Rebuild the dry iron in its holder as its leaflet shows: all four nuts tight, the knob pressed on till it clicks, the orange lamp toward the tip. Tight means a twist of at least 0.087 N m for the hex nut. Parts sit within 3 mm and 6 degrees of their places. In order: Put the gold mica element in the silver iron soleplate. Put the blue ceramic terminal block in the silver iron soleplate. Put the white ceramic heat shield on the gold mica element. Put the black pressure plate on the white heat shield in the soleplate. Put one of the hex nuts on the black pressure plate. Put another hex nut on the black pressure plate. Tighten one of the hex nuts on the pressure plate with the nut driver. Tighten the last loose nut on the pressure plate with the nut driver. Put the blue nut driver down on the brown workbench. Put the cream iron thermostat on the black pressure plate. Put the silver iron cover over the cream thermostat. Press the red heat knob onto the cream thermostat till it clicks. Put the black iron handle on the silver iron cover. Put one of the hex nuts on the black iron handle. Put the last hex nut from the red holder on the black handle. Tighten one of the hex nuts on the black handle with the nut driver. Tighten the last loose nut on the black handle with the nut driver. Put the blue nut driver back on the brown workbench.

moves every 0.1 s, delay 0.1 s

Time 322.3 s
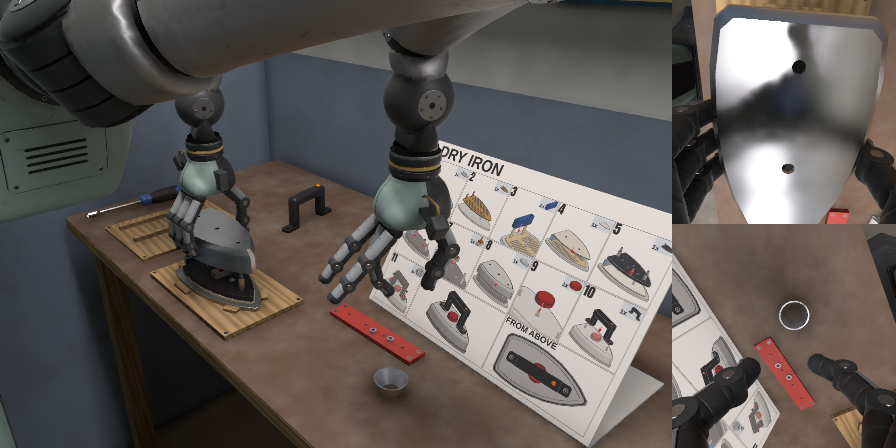C525 R519592404500600500403500475036t500472645i523602630m500526646r477602629e526493336 L443609472500600501576500565095t500560645i523446647m500447647r477451647e418507532

hold
L500499501
hold
L500499500
hold
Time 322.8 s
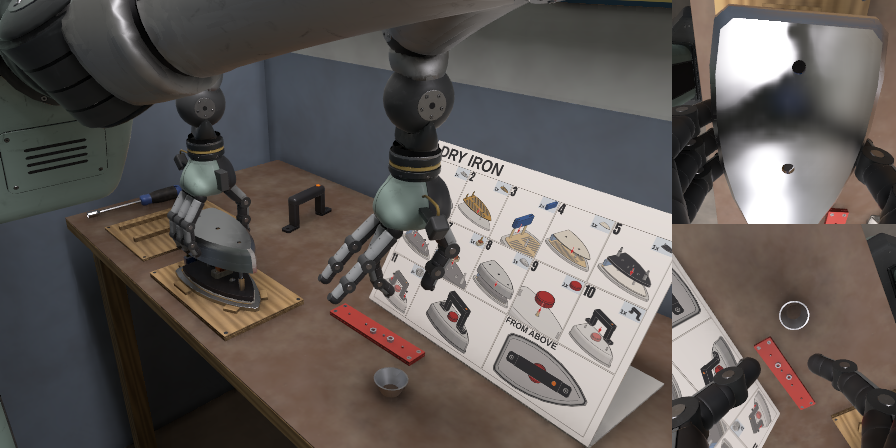C525 R519592404500600500403500475036t500472645i523602630m500526646r477602629e526493336 L444609472500600501576500565095t500560645i523446647m500447647r477451647e418507532

hold
L497507500499499500500
L496514499
L496516499499499499500
L497514498
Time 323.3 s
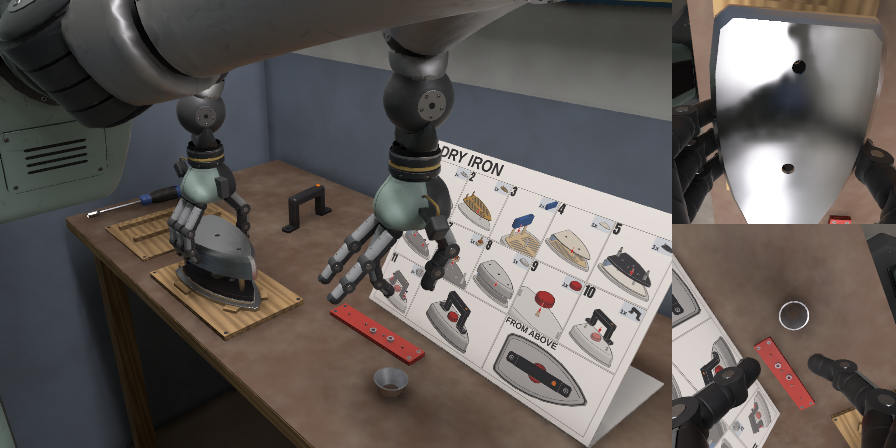C525 R519592404500600500403500475036t500472645i523602630m500526646r477602629e526493336 L443614472500600499575501566095t500560645i523446647m500447647r477451647e418510533

L498513499
L499513499
L499509500
L499505500
L498502500
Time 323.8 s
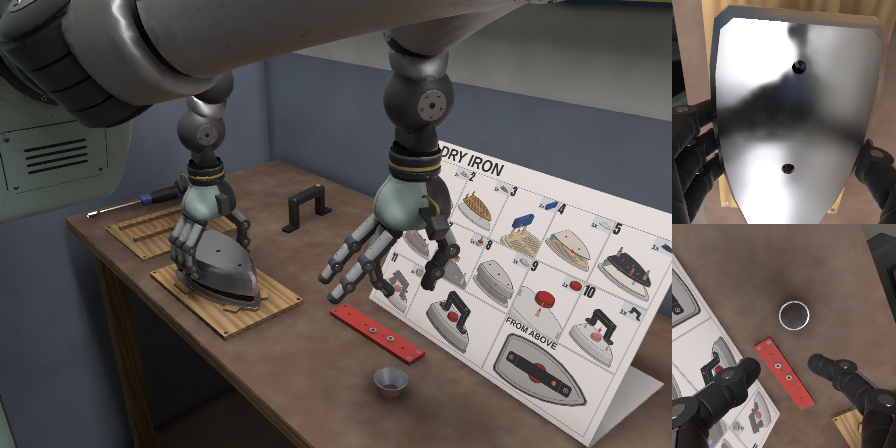C525 R519592404500600500403500475036t500472645i523602630m500526646r477602629e526493336 L443620472500600499575500566095t500560645i523446647m500447647r477451647e418516533

hold
hold
L499499500
hold
L501500501
L502500502500501500500
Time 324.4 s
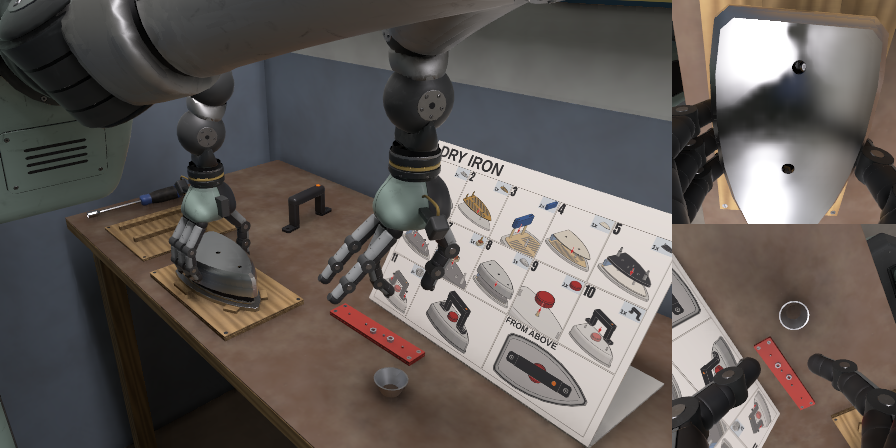C525 R519592404500600500403500475036t500472645i523602630m500526646r477602629e526493336 L443621472500600499575500566095t500560645i523446647m500447647r477451647e418516533

hold
hold
hold
L499500501
L499501501
L498502500
